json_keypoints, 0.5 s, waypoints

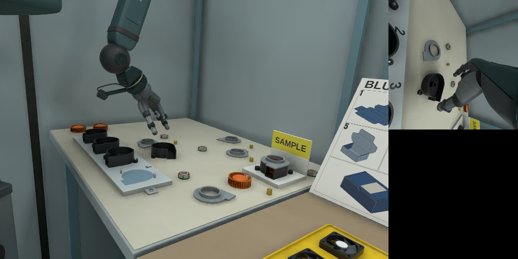R 373 -210 83, -3 -50 -87, 100 6 -7, 55, tips 15 -1 125, 15 94 125, 6 43 74. Base. Camera -354 -562 286, 92 31 -24, 33 -94 5
{"arm": {"points": [376.6, -150.9, 187.5, 335.9, -212.7, 85.8, 410.7, -207.9, 80.7], "thumb": [15.5, -1.4, 124.6], "index": [15.5, 94.3, 125.4], "middle": [6.1, 43.2, 73.9]}, "base": [0.0, 0.0, 0.000]}

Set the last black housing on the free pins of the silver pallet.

{"arm": {"points": [376.4, -154.8, 129.8, 340.3, -215.7, 25.8, 415.9, -213.8, 25.9], "middle": [6.1, 43.3, 73.6]}}
